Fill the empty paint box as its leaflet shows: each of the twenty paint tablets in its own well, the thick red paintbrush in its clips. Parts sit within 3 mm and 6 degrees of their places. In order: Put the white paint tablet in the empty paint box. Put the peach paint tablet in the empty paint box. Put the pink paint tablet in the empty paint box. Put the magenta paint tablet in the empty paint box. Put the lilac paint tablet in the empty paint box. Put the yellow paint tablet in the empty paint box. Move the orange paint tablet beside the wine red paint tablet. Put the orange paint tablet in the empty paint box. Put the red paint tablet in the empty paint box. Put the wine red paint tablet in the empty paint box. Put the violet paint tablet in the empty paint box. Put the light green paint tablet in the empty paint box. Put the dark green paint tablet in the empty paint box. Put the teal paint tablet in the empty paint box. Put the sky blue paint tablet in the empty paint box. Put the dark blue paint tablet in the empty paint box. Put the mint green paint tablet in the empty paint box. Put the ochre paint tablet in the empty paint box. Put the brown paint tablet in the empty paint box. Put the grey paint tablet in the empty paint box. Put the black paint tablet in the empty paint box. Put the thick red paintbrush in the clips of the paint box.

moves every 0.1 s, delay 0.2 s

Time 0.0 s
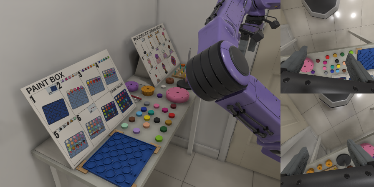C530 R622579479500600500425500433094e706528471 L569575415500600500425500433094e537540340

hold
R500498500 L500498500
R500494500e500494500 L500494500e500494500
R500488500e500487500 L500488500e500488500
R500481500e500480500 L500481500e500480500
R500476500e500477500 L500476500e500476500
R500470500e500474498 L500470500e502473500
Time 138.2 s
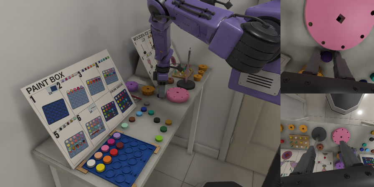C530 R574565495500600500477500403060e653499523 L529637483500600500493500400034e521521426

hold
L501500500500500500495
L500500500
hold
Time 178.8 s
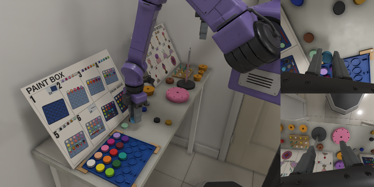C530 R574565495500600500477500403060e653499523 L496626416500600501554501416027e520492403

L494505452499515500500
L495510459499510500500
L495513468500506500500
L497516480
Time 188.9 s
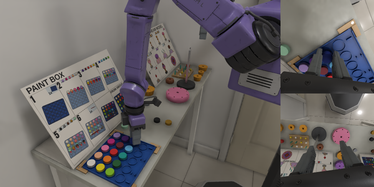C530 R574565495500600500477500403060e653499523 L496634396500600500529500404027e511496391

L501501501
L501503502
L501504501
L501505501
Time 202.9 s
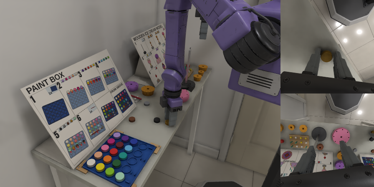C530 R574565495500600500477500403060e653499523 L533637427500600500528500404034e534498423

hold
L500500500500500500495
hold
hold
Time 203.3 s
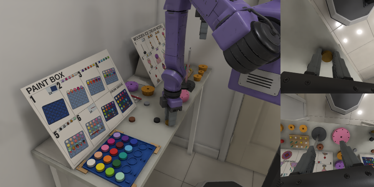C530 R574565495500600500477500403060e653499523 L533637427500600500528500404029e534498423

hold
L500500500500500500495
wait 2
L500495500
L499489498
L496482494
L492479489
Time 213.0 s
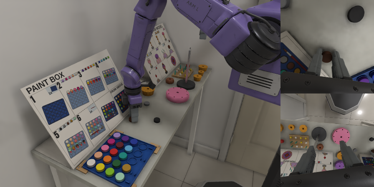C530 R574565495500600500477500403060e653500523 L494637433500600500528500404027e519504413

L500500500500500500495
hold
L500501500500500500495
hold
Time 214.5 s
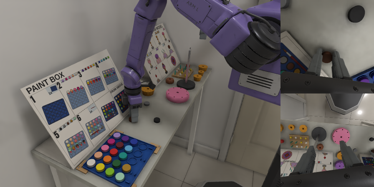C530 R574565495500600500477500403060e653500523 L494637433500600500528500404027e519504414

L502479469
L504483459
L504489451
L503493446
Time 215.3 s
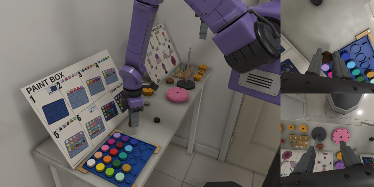C530 R574565495500600500477500403060e653500523 L495626409500600501528501404027e518491396

L503502449
L503505454
L503510460
L503514467
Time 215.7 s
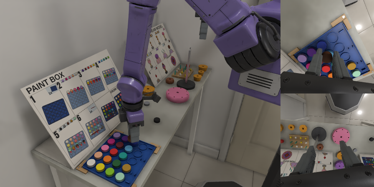C530 R574565495500600500477500403060e653500523 L495627389500600501528501404027e514490382

L503517478
L501516489
L500510496
L500504499
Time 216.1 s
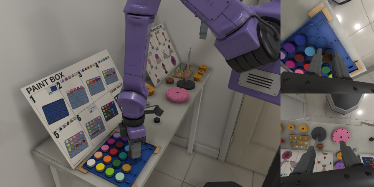C530 R574565494500600500477500403060e653500523 L497631377500600501528501404027e511494374

hold
hold
L500500500
hold
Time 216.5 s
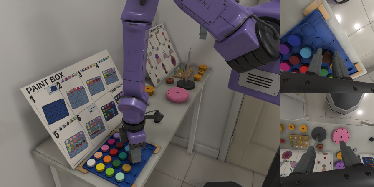C530 R574565495500600500477500403060e653500523 L497634376500600500528500404027e509496374

L499501500
L500502499
L500502499
L500503500
L499504500
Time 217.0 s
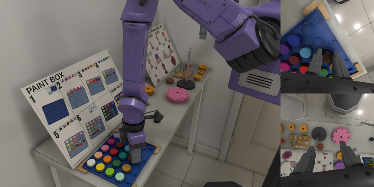C530 R574565495500600500477500403060e653500523 L496634375500600500528500404027e509496374

L499504500
L500503500
L500502501
hold
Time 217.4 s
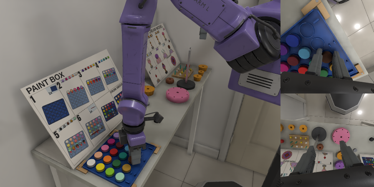C530 R574565495500600500477500403060e653500523 L496636375500600500528500404027e508498374

L500500500
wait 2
L500499500500500500514
L500500500500500500507
hold
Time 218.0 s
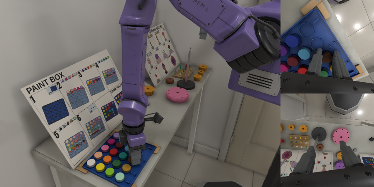C530 R574565495500600500477500403060e653500523 L496636375500600500528500404027e507498374

L501500500
hold
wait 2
L500495500
L500490501
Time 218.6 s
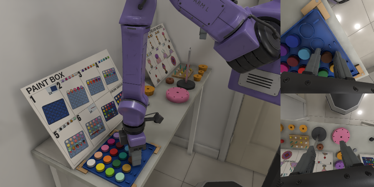C530 R574565495500600500477500403060e653500523 L496636375500600500528500404034e508498374

L501485507
L502484514
L504486525
L506490534
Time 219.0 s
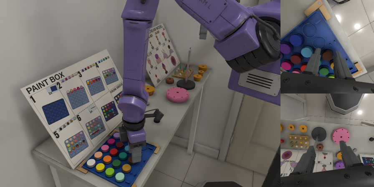C530 R574565494500600500477500403060e653500523 L497632377500600500529500404034e510495374

L506493541
L505495544
L505497547
L505498549
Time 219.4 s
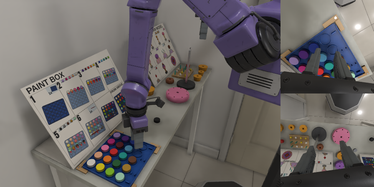C530 R574565495500600500477500403060e653500523 L498629389500600500528500404034e513491383

L507498552
L508498555
L509497556
L509497557e517504531
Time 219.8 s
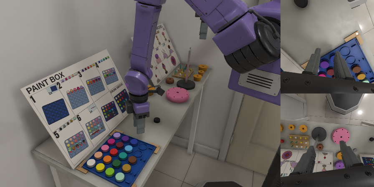C530 R574565494500600500477500403060e653500523 L500628407500600500528500404034e518491396

L510498557
L510499556
L511501555
L511502554
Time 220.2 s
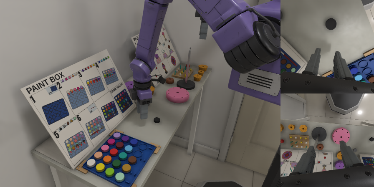C530 R574565495500600500477500403060e653499523 L504627428500600500528500404034e525493409

L511502552
L509502548
L507503543
L506504539
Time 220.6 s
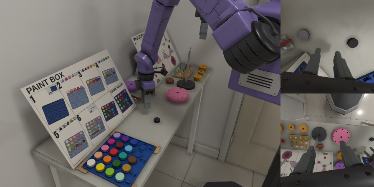C530 R574565495500600500477500403060e653499523 L508628448500600500528500404034e532497420

L505506533
L504508526
L503511516
L502511508
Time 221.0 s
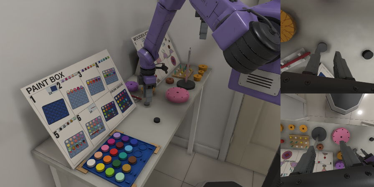C530 R574565495500600500477500403060e653499523 L510629462500600500528500404034e536502427

L501508502
hold
hold
hold
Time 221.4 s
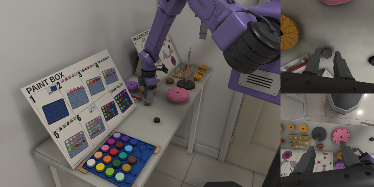C530 R574565495500600500477500403060e653499523 L511633465500600500528500404034e537506430

L500502500
L500504500
L500507500
L500508500
L500508500
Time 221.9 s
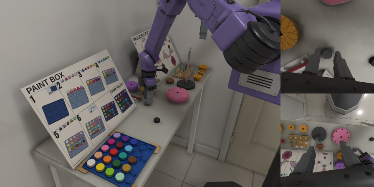C530 R574565495500600500477500403060e653500523 L511634465500600500528500404034e537507430

L500507499
hold
L500502499
hold
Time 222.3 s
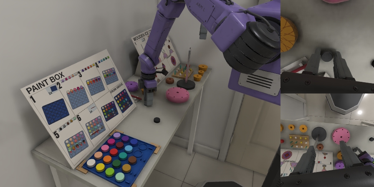C530 R574565495500600500477500403060e653500523 L511637465500600500528500404034e536509431

L501500500500500500495
L500500500
hold
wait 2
L500500500500500500495
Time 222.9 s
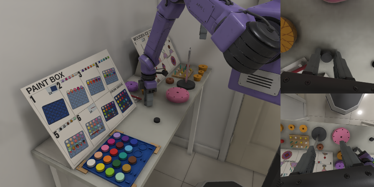C530 R574565495500600500477500403060e653500523 L511637465500600500528500404034e536509431

hold
hold
L501500500500500500495
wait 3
L500495499
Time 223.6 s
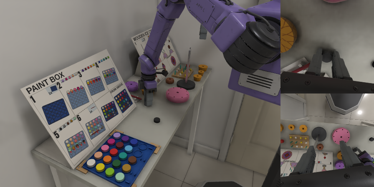C530 R574565495500600500477500403060e653499523 L511637465500600500528500404027e536509431

L500489498
L499483494
L498481488
L497483478
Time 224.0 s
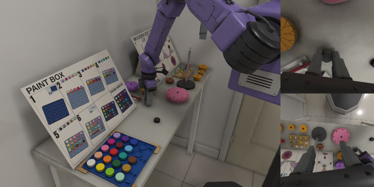C530 R574565495500600500477500403060e653500523 L511635464500600500528500404027e536508431

L496487468
L495490459
L494492454
L493494450
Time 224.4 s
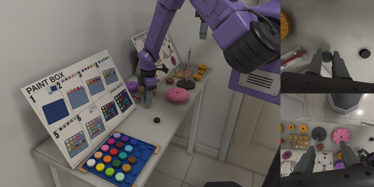C530 R574565495500600500477500403060e653500523 L510629456500600501528501404027e536501426

L493496448
L493499446
L493501445
L492501444
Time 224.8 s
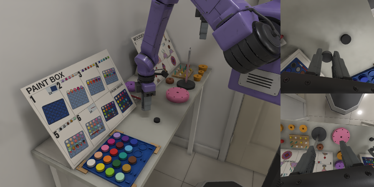C530 R574565495500600500477500403060e653500523 L507627437500600501528501404027e531494417

L491500443
L492500443
L493500443
L494501446
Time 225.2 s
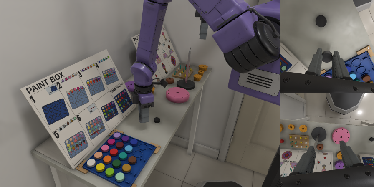C530 R574565495500600500477500403060e653500523 L504627417500600501528501404027e523491405

L495501449
L496502454
L496504458
L496507464
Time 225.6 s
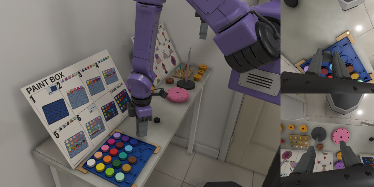C530 R574565495500600500477500403060e653500523 L502627397500600501528501404027e517490392

L496511471
L497513482
L498513491
L499508497
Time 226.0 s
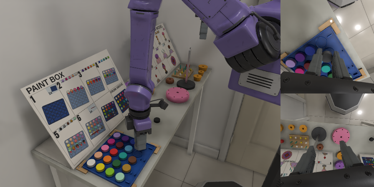C530 R574565494500600500477500403060e653500523 L501630385500600501528501404027e513492382

hold
hold
hold
L501501501
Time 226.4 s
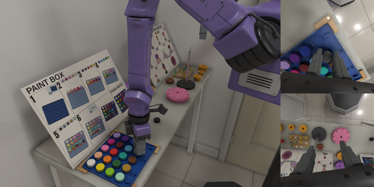C530 R574565495500600500477500403060e653500523 L500633383500600500528500404027e510495381

L501503501
L501504501
L501505500
L501505499
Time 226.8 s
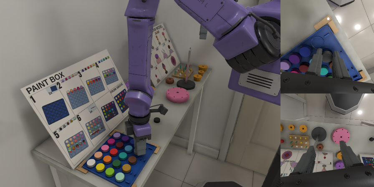C530 R574565495500600500477500403060e653499523 L501634383500600500528500404027e510495382

L501505499
L500505499
L500504500
hold
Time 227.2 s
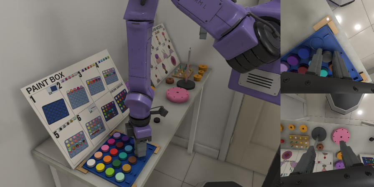C530 R574565495500600500477500403060e653499523 L501635383500600500528500404027e509497382

hold
L500502500
hold
hold
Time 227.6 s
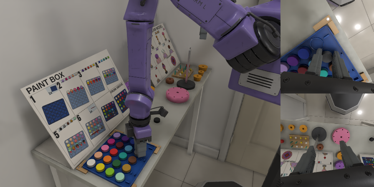C530 R575565495500600500477500403060e653499523 L501636383500600500528500404027e509497382

L499501501
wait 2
L498502502
hold
L499503502
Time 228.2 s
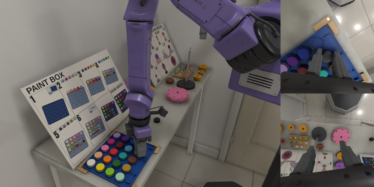C530 R575565494500600500477500403060e653500523 L501636383500600500528500404027e509497382

hold
L500501500
hold
hold
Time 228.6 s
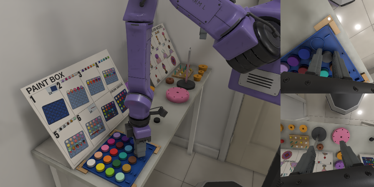C530 R574565494500600500477500403060e653499523 L501636384500600500528500404027e508498382

L500500500500500500514
L500500501500500500507
hold
L500501499
hold
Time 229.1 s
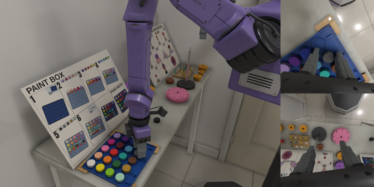C530 R574565495500600500477500403060e653499523 L500636384500600500528500404041e509498383

hold
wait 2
L500494500
L501487502
L505482509
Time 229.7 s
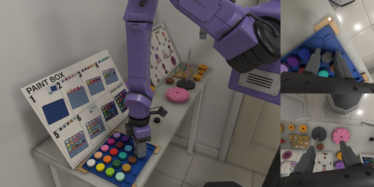C530 R574565495500600500477500403060e653499523 L501636384500600500528500404034e508498382

L510482519
L514486531
L516491541
L519496547
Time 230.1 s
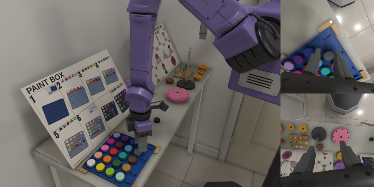C530 R574565494500600500477500403060e653499523 L502631387500600500528500404034e513493384

L521498551
L523498553
L524499553
L523500551
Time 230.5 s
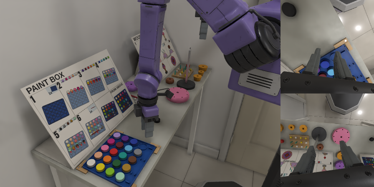C530 R574565495500600500477500403060e653499523 L509628403500600500528500404034e520490398

L521502548
L518505542
L515509534
L509512522
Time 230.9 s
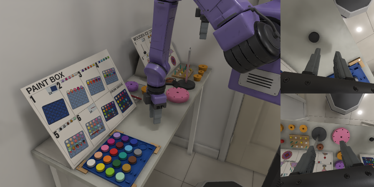C530 R574565495500600500477500403060e653499523 L517628422500600500528500404034e530491412

L504513511
L501510503
hold
hold
